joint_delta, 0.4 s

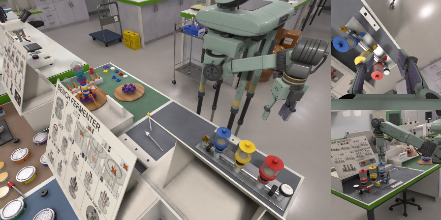R joints -107 111 64 87 68 115 140, 469 415 261, 0 0 -100, -77 64 0, 60. Torso joints 580. Base. Camera 1098 486 729, -52 -54 -66, -71 70 -2

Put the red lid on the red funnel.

done
